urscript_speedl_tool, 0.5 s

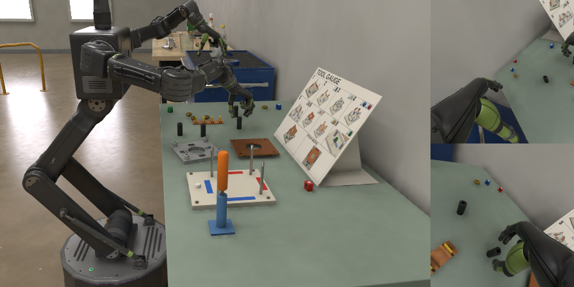R 106 454 1444, 0 100 -1, 92 0 40, 42, tips 15 18 124, 24 75 125, 6 75 125, -10 40 66, -21 39 59. L -11 268 1760, 0 100 0, -100 0 -5, 96, tips 15 12 123, 24 -105 124, 6 -106 125, -10 -40 66, -21 -39 60. Base. Camera 517, 1 37 93, 100 -2 0

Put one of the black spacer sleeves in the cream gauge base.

speedl(in_tool([0.002, -0.002, 0.032, 0.00, 0.01, 0.00]), a=5) # right
rq_move(142) # right
set_thumb([0.000, 0.000, 0.000]) # right
set_index([0.000, 0.000, 0.000]) # right
set_middle([0.000, 0.000, 0.000]) # right
set_ring([0.000, 0.000, 0.000]) # right
set_little([0.000, 0.000, 0.000]) # right
speedl(in_tool([0.000, 0.000, 0.000, 0.00, 0.00, 0.00]), a=5) # left
rq_move(0) # left
set_thumb([0.000, 0.000, 0.000]) # left
set_index([0.000, 0.000, 0.000]) # left
set_middle([0.000, 0.000, 0.000]) # left
set_ring([0.000, 0.000, 0.000]) # left
set_little([0.000, 0.000, 0.000]) # left
set_base([0.000, 0.000, 0.000])
